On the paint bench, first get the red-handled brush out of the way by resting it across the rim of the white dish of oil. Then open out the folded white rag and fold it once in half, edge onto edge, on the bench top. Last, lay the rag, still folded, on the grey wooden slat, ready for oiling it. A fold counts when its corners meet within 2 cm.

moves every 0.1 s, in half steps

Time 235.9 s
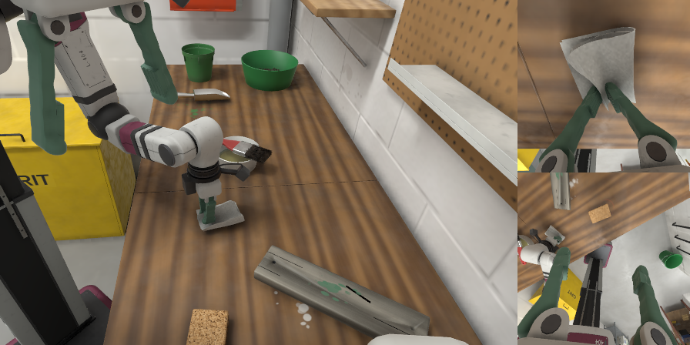C538 R471540315500600500440500420100e414504314 L480646387501600499541498409007e425599414

hold
hold
hold
L513500509500516500500
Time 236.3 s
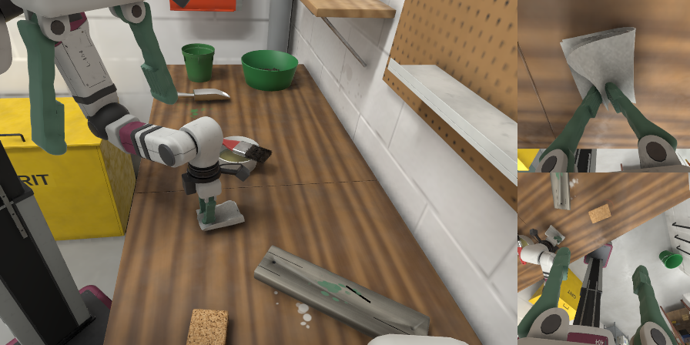C538 R471540315500600500440500420100e414504314 L480646387501600499541499409007e425599414

L527500518500534500500
L544500529500550500500
L556502539500564500500
L563502540500570500500
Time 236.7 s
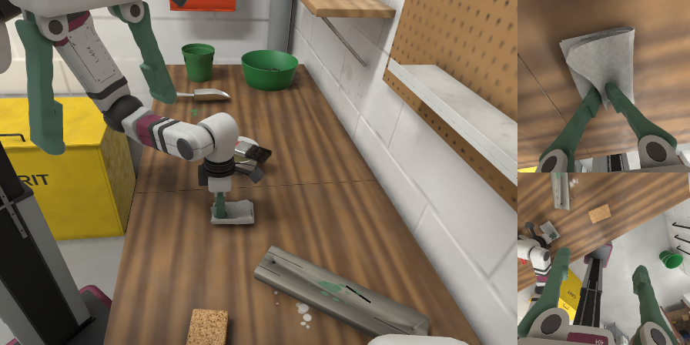C538 R471540314500600500440500420100e414504314 L489646393500600499505499400007e434597420

L563500540500570500500
L563500540500572500500
L560502538500570500500
L548502533500556500500
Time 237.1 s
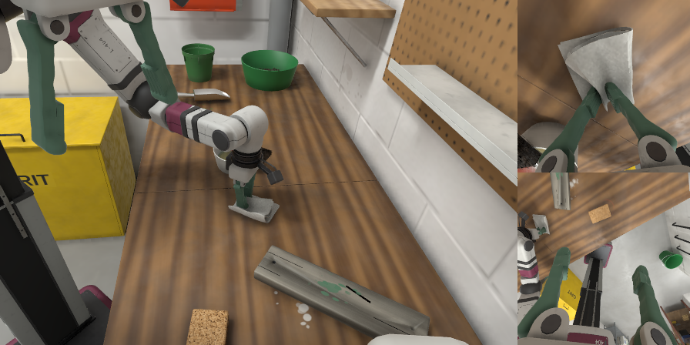C538 R471540315500600500440500420100e414504314 L502646402499600498453498412007e446590425

L534498524500538498500
L517488511502514498500
L502474498504496498500
L491466489504494498500
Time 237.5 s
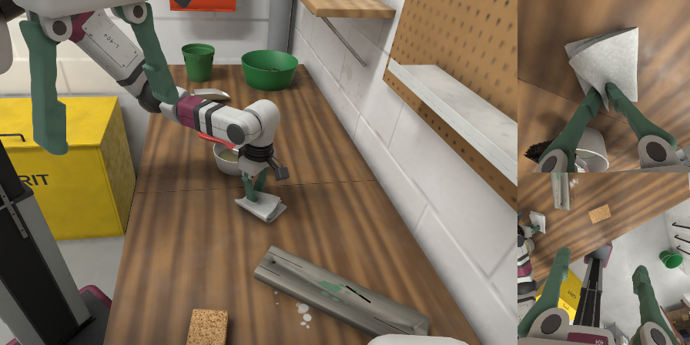C538 R471540315500600500440500420100e414504314 L507643405499600500441499419007e449587426

L485464481
L478468471
L474476464500500500500
L471488458
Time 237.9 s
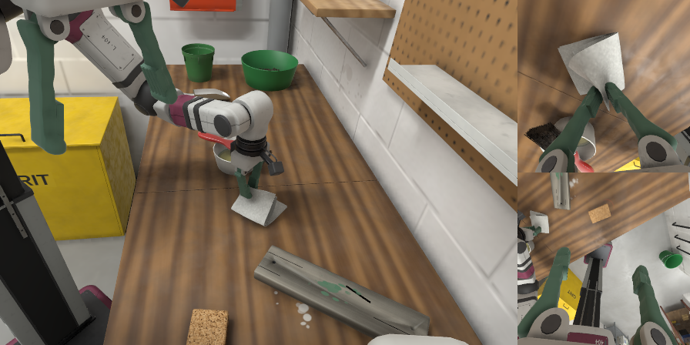C538 R471540315500600500440500420100e414504314 L502636399500600500442500418007e447589424

L469498454
L469508454
L471518460
L478526469
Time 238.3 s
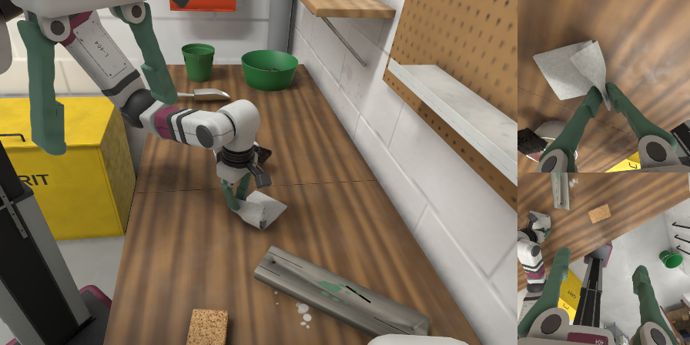C538 R471540314500600500440500420100e414504314 L496638389500600500442500418007e442593416

L483532477
L489532485
L494526492500500500519
L493514490
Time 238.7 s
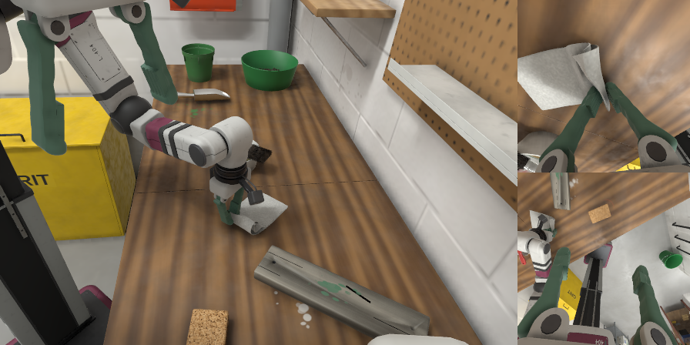C538 R471540315500600500440500420100e414504314 L493644385499600500442500418007e439594412

L491504487
L487502481
L480502475
L476502467
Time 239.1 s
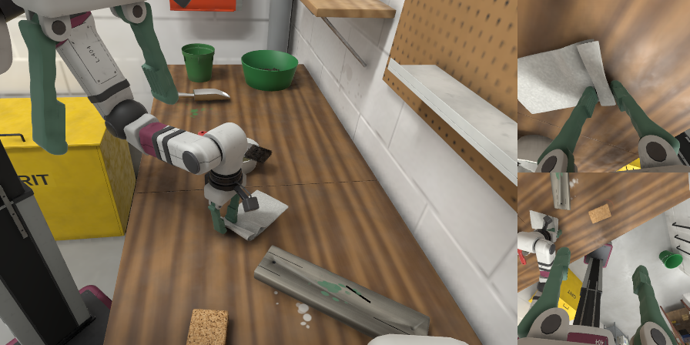C538 R471540315500600500440500420100e414504314 L490645381499600500442500418026e436595408

L474500462
L471500460
L474496462500498500530
L491480477500494500500
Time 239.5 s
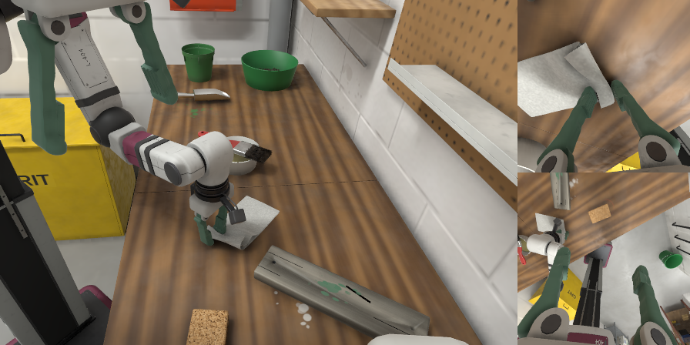C538 R471540315500600500440500420100e414504314 L484645373500600500443500418026e431596401

L508464494500484500500
L525464509500454500500
L537472518500426500500
L543480521500416500500
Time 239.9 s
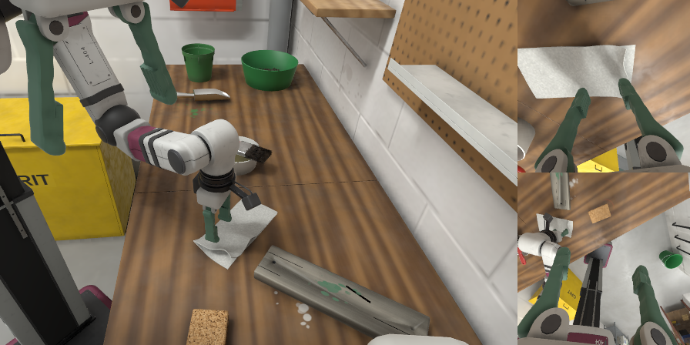C538 R471540314500600500440500420100e414504314 L489637373500600500473500404052e436594402

L544488523500414500500
L544494523500412500500
L544500525500412500500
L544508525500414498500
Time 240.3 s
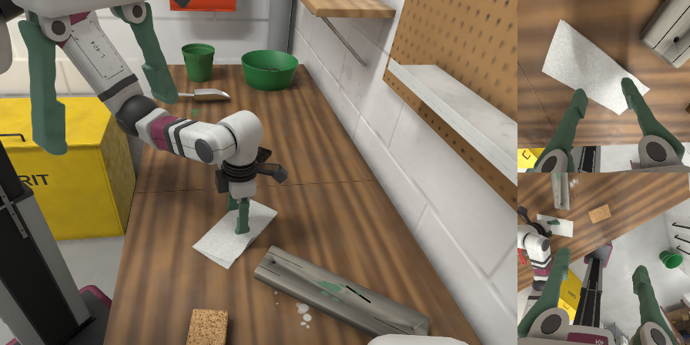C538 R471540315500600500440500420100e414504314 L499636379499600501539501408056e445590406

L539516522500416498500
L527520514498432498500
L512520507500452500500
L504512504500474500500
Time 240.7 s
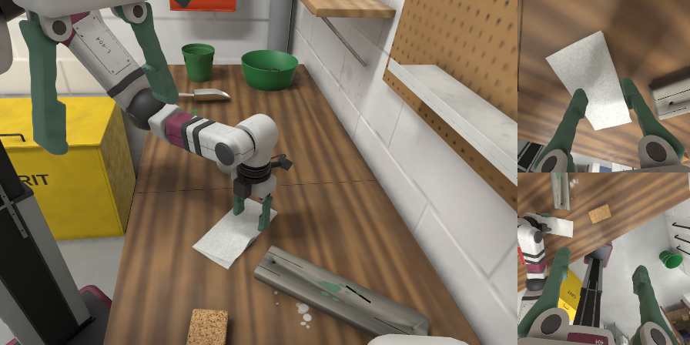C538 R471540315500600500440500420100e414504314 L505640382499600500580501440056e450587407

hold
L498500500500500498500
hold
hold
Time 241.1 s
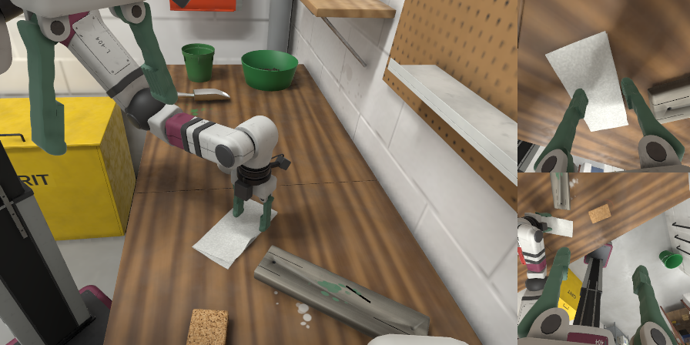C538 R471540315500600500440500420100e414504314 L505641382500600500582500442056e449588408

L498508496500498500500
L496514494500494500500
L496518494
L496518496500498500489
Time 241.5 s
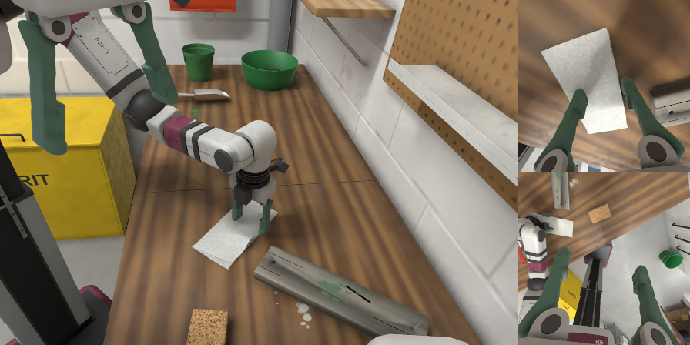C538 R471540315500600500440500420100e414504314 L504644381500600500583500445056e449588406

L498512498
L500508500500498498478
L496504502
L490500507500500500467
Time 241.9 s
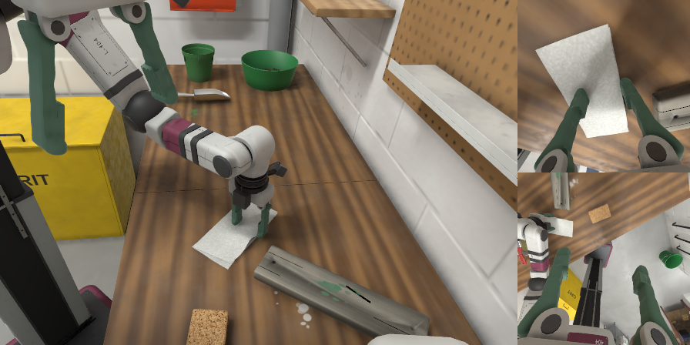C538 R471540315500600500440500420100e414504314 L504646381500600500584500446049e448589406

L488500507
L488502507500500500490
L490502507500500500490
L489502509500500500490
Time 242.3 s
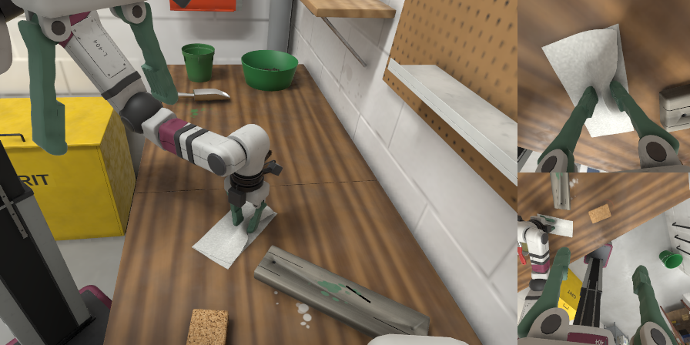C538 R471540315500600500440500420100e414504314 L502646383500600500584500445022e446590408

L489502509500500500490
L488502507500500500490
L490502507500500500492
L492502504500500500494
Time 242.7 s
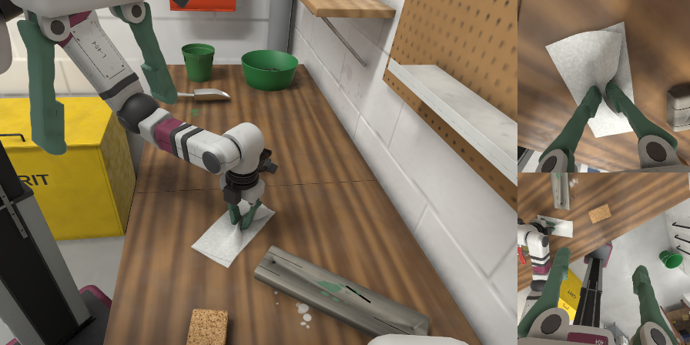C538 R471540315500600500440500420100e414504314 L499646384501600500584500445007e443592410

hold
hold
hold
hold
L498484502491500487500
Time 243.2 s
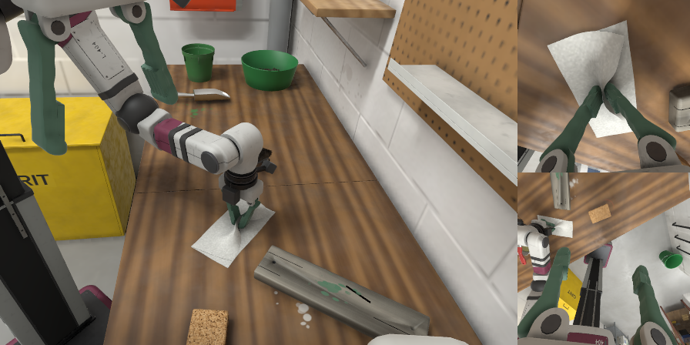C538 R471540314500600500440500420100e414504314 L499646384502600499584498445003e443592410

L494468504480500473500
L487462509474500462500
L479460513469500454500
L469462520467500450500
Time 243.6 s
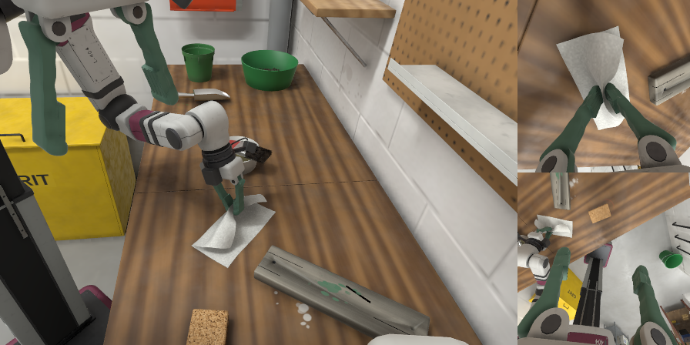C538 R471540315500600500440500420100e414504314 L495638387532592479578462450003e427598423

L461468524465500446500
L456480527463500444500
L454490529465500446500
L456502529475500459500
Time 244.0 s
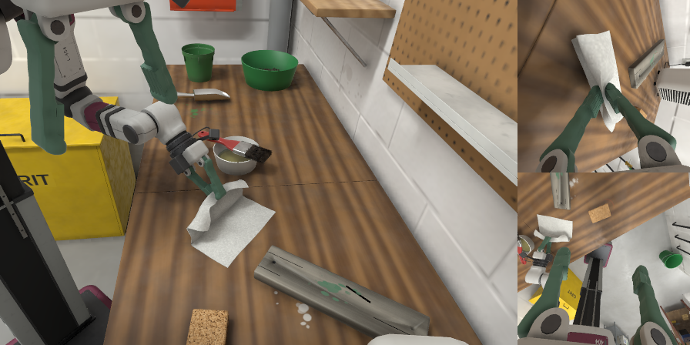C538 R471540315500600500440500420100e414504314 L486634393563566459555425465003e396599436

L458512529487500477500
L463524524493500488500
L473532520
L481534513498500498500
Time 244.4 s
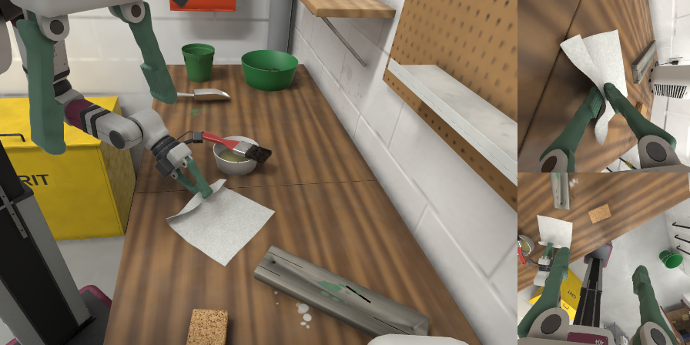C538 R471540315500600500440500420100e414504314 L479640398568559456549419468003e384595439

L486528507498500498519
L498508502
L506490496
L500486498
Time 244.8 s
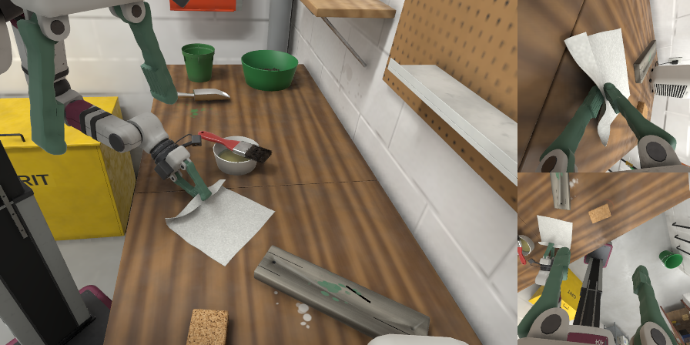C538 R471540315500600500440500420100e414504314 L478640398569558455548418469003e383595439

L488492507
L471492518
L460486527
L458476529
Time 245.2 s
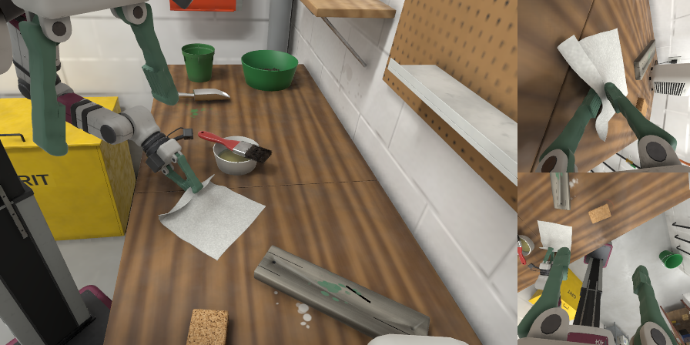C538 R471540315500600500440500420100e414504314 L471638403568558456549418469008e377592441

L467466520502502504500
L498464498513502521494
L529464480525502541500
L548484471533500554500
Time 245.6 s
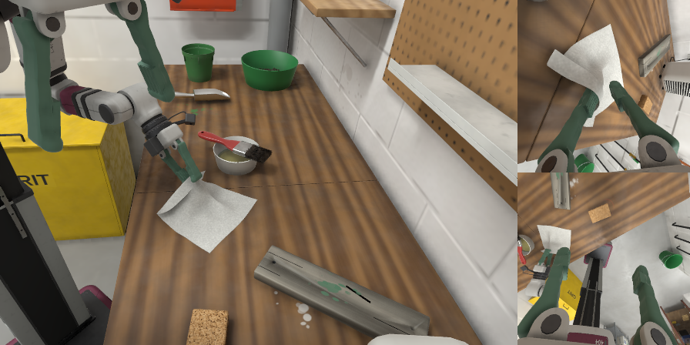C538 R470540315500600500440500420100e414504314 L472630401554576463563435459018e381593442

L560512466542498562500
L560532466544498563500
L550544471542500564500
L539548476540500560500
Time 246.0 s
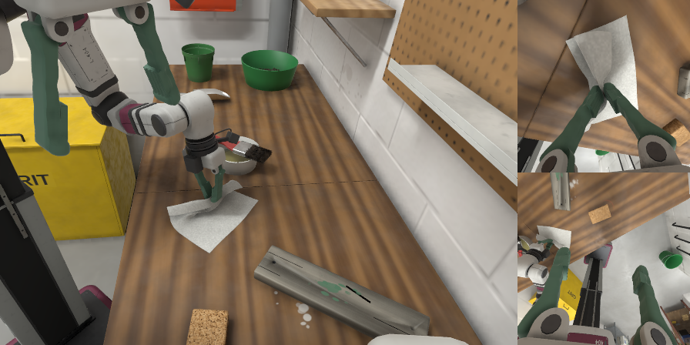C538 R472540314500600500440500420100e414504314 L484639395511599492583486446003e421599429

L523544485529500540500
L509538491515500521514
L502526498507500510500
L498514500502500502528
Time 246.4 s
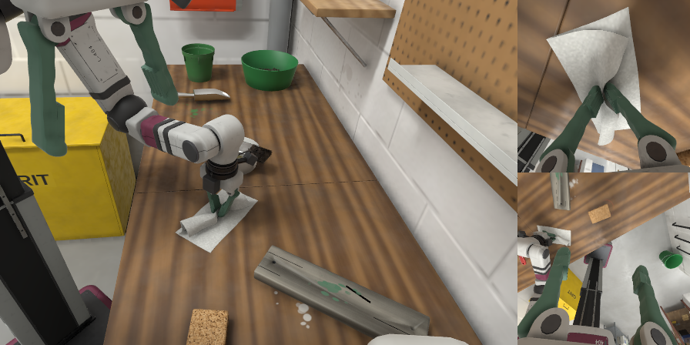C538 R471540314500600500440500420100e414504314 L486646393494600503584506446003e434596418

L492506504
L489502509500500498540
L487500509500500500537
L487500509500500500540
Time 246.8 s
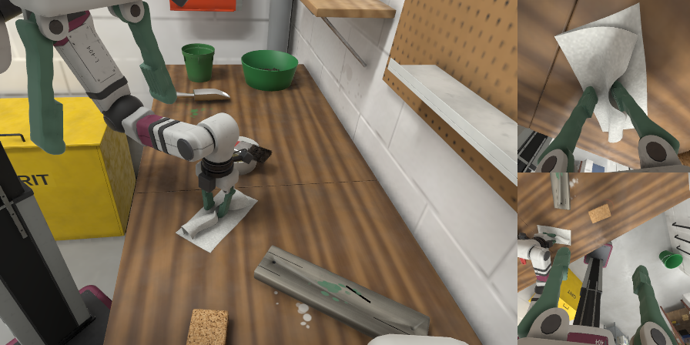C538 R471540315500600500440500420100e414504314 L484646394495600503584506445027e432597419

L489502509500500500536
L489502509500500500540
L489504509500500500532
L487504509500500500540
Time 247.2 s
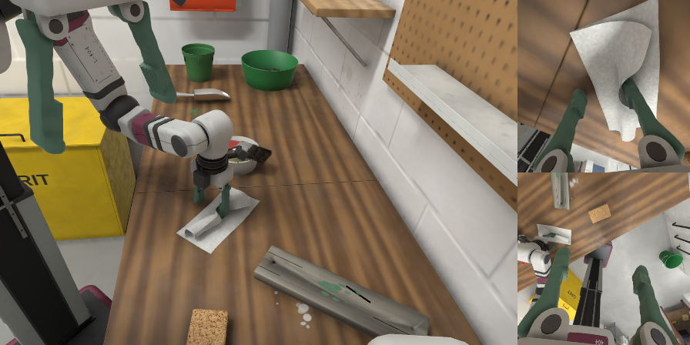C538 R471540315500600500440500420100e414504314 L481645396495600503584505445063e429598421

L487504509
L489504509
L487506511
L488500507500500500469
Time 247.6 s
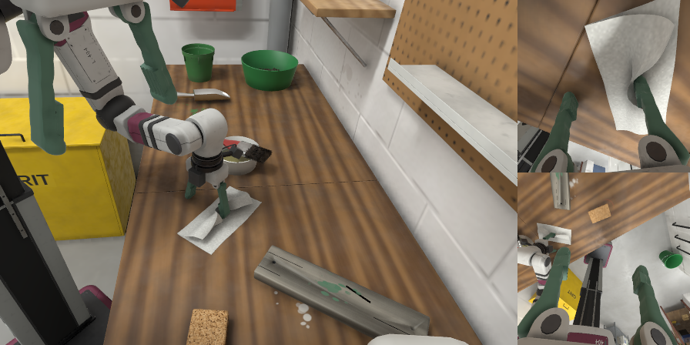C538 R471540314500600500440500420100e414504314 L478646398496600503584505445090e426599423

L509474489
L536450468
L555452451498500498500
L566468440498500496500
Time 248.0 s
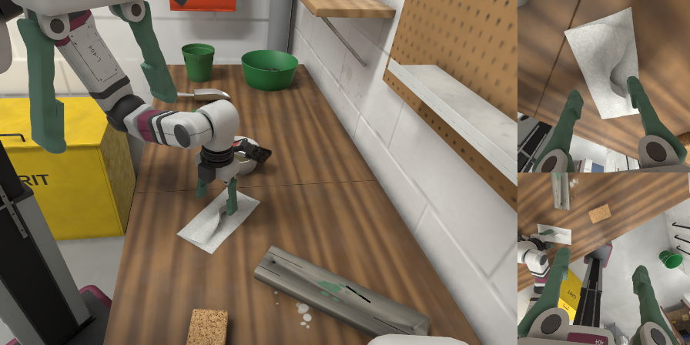C538 R471540315500600500440500420100e414504314 L487637390497600502584504445068e434597418

L570484436498500496500
L566498438498500496500
L549514455498500496500
L528524472498500496500
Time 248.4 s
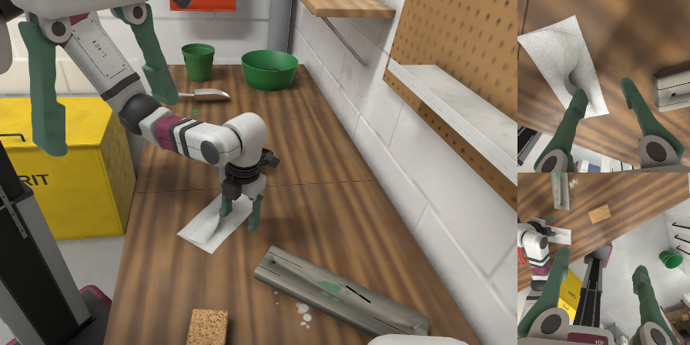C538 R471540314500600500440500420100e414504314 L499638379498600501584502445056e446590406

L511518489498500496500
hold
hold
L500500500
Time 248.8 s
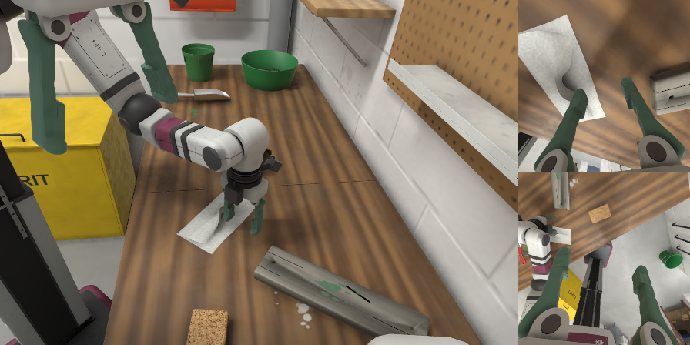C538 R471540315500600500440500420100e414504314 L500640378499600500584501445056e446589405

hold
L500500500500500500460
L496502504500500500460
L495506510502500502460
L491508515502500504500
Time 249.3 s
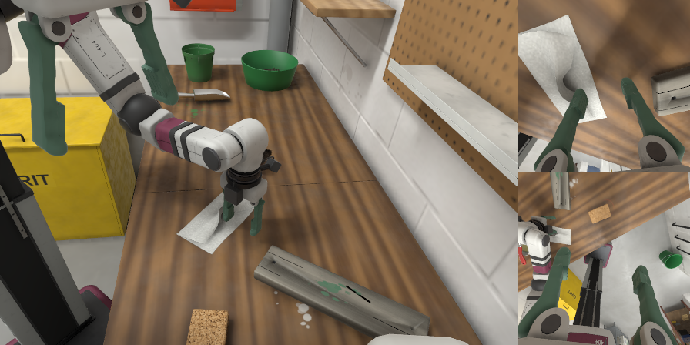C538 R471540314500600500440500420100e414504314 L500640379499600501584502445055e446590406

L487510517502500506500
L487512519504500506460
L487512519504500506466
L485512517502500506500
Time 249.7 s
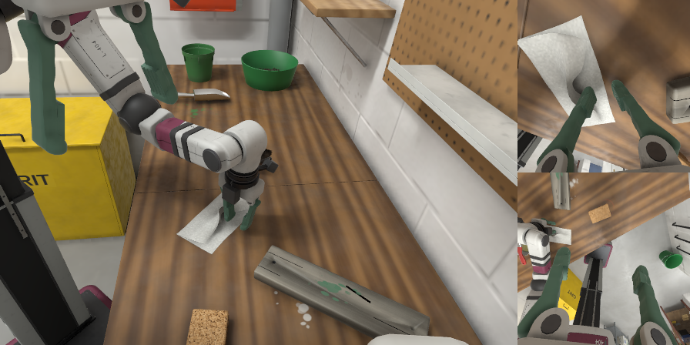C538 R471540315500600500440500420100e414504314 L497643383494600503584507446023e445591407

L485512515502500504500
L487510513504500504500
L489508509502500504512
L494510504
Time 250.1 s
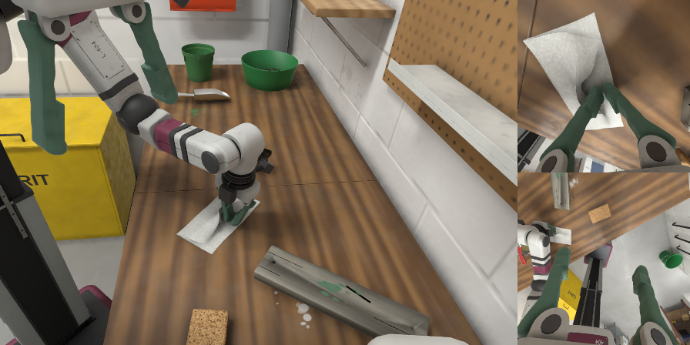C538 R471540315500600500440500420100e414504314 L494645386491599505583510446003e443592409

L498512502500500500528
L494506502498500496500
L488502505496500492539
L488504507496500494500
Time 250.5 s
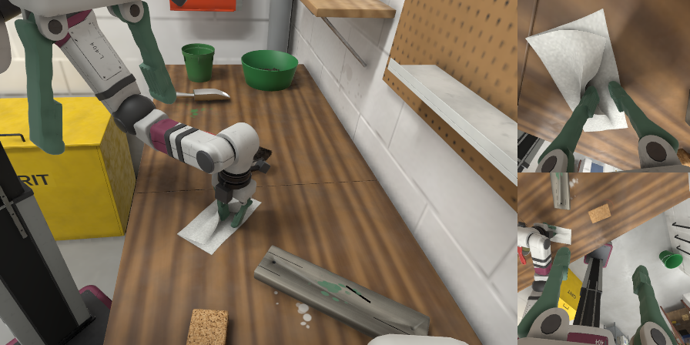C538 R471540315500600500440500420100e414504314 L493646387494600504584507446022e441593411

L489504509498500496537
L489504509498500498500
L488506507498500500533
L488506507500500500500
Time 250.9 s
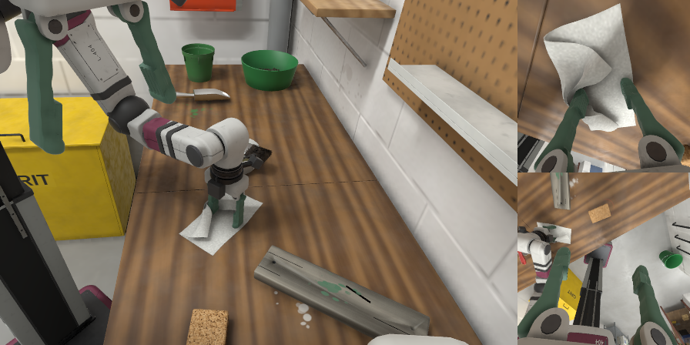C538 R471540315500600500440500420100e414504314 L490646388497600502584503445058e437595414

L487506509500500500529
L487506509
L489504509500500500523
L489504509
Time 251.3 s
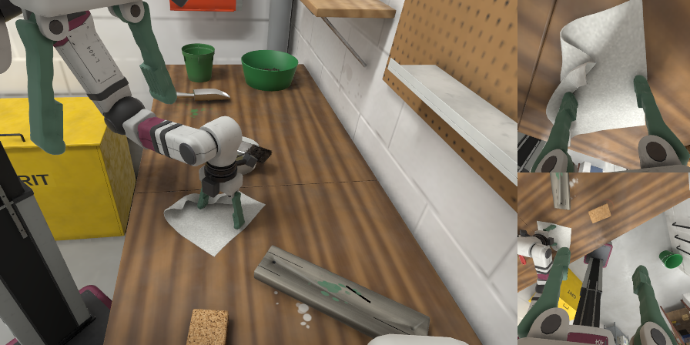C538 R471540315500600500440500420100e414504314 L487646390498600501584502445096e433597416

L487504509
L487504509
L486506507
L490506505
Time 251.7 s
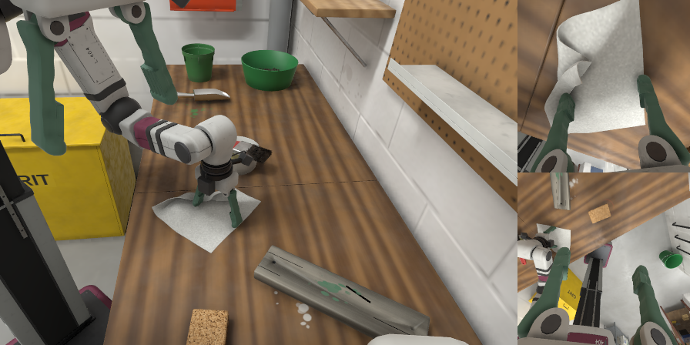C538 R471540314500600500440500420100e414504314 L485646392499600501584502445100e431598418

hold
hold
hold
hold
L498502500496506498490
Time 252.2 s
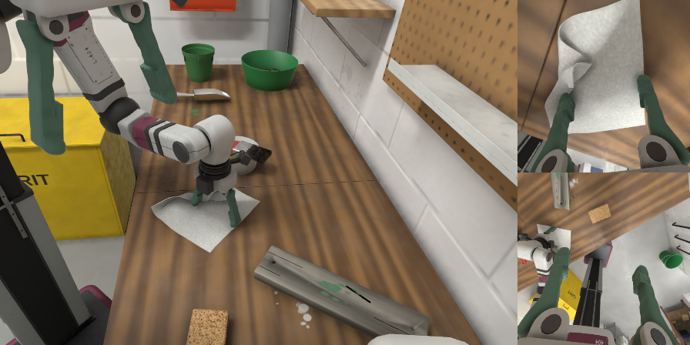C538 R471540315500600500440500420100e414504314 L484646392499600501584502445100e430598418

L496498496494514494490
L490496497496520494490
L484498499498526496500
L484498501498530498463
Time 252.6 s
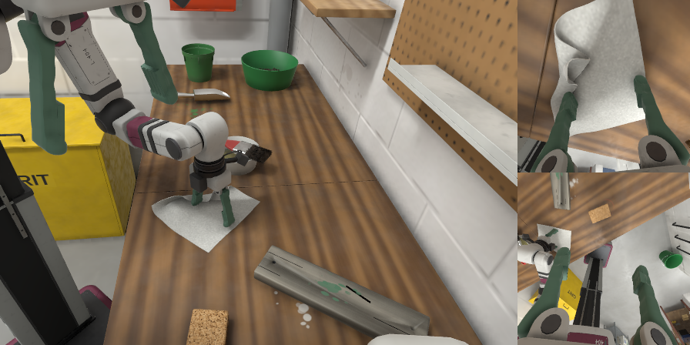C538 R471540315500600500440500420100e414504314 L482646392502600498575497434090e426599419

L484498503498532500460
L484500505498530500460
L486500505500530500460
L486502507500530500460
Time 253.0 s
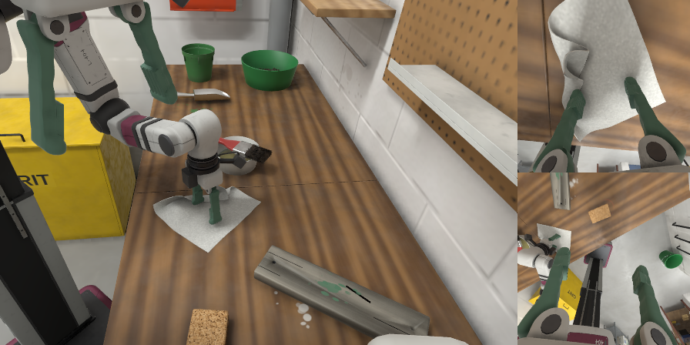C538 R471540315500600500440500420100e414504314 L478645393501600497557497418061e423600421

L487502509500530500460
L489502509500530500464
L491504511500530500464
L493504512506530504500
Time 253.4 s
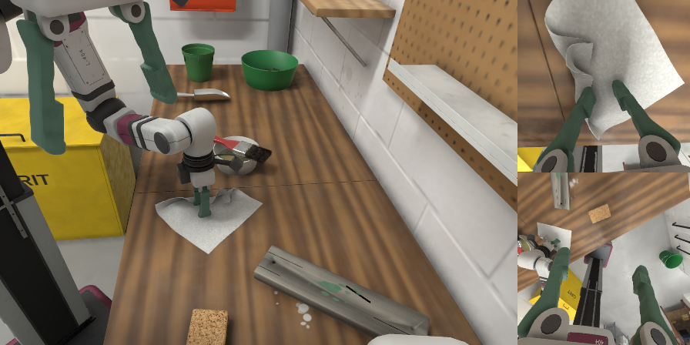C538 R471540315500600500440500420100e414504314 L476645395501600497537497407024e421600422

L495504514512528505500
L495506512514516505500
L497506512514504503510
L496506508512500501500
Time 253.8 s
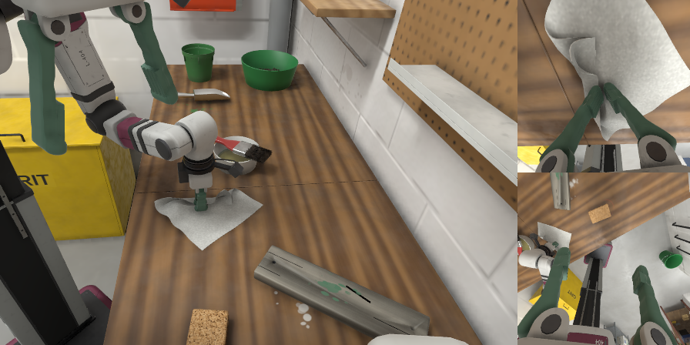C538 R471540314500600500440500420100e414504314 L475646398497600507524507403003e421600420

L498508506506500502528
L497506510498500500500
L495504516494500500540
L495506516492500500536
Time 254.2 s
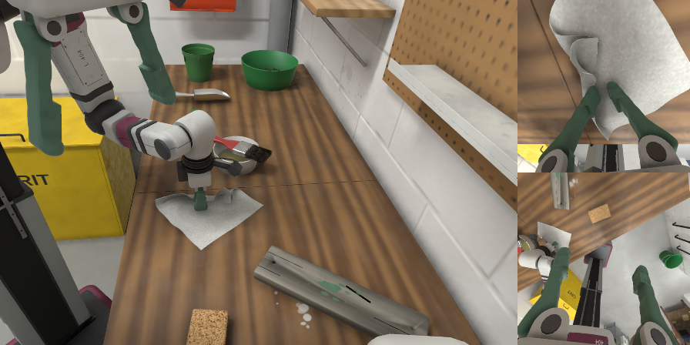C538 R471540314500600500440500420100e414504314 L474646399498600507523508403017e421600421

L495506516494498500540
L497508514496498500534
L497508512498500500539
L497508512
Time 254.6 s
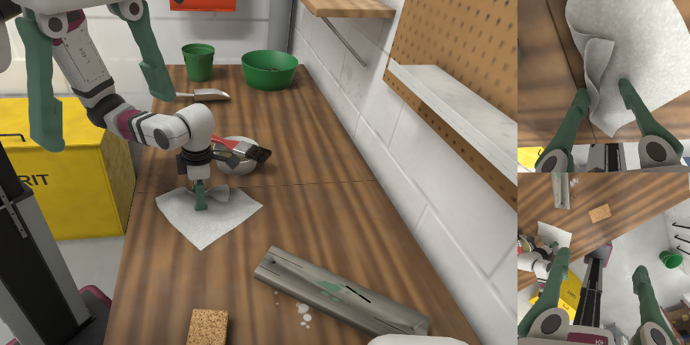C538 R471540315500600500440500420100e414504314 L473646403499600503523504403053e419600427

L497508514500498502534
L497510514
L497510514500500500528
L497508514
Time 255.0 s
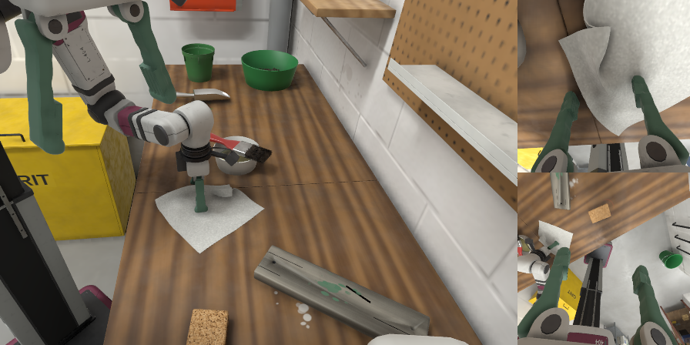C538 R471540315500600500440500420100e414504314 L472646406499600502524503403091e418599431

L497508514
L497508514
L495508516
L497508514502498502500
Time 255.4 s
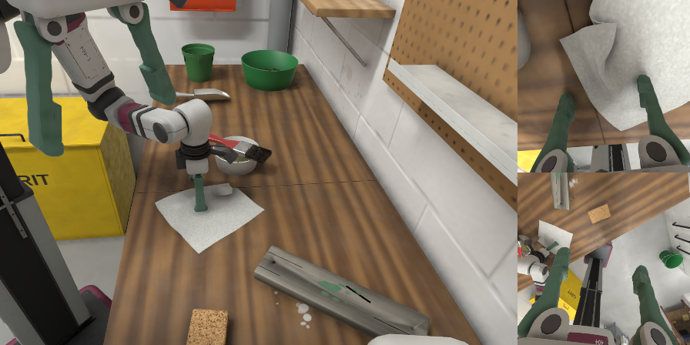C538 R471540314500600500440500420100e414504314 L472647409500600502523502403100e417599434

hold
hold
hold
hold
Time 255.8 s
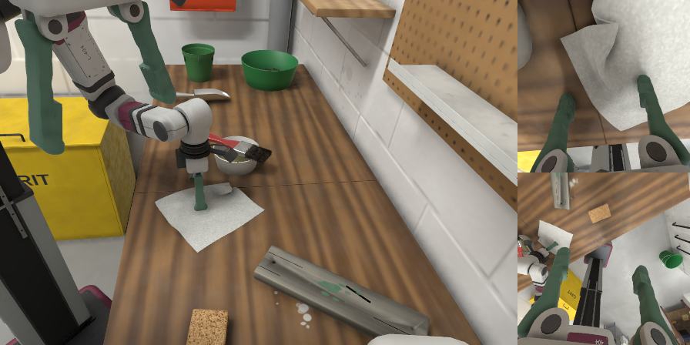C538 R471540315500600500440500420100e414504314 L472647409499600501524501403100e417599435

R502500500 L502496506504498502460
L508486507504494502460
L524478507502482500460
L536478506500470500500
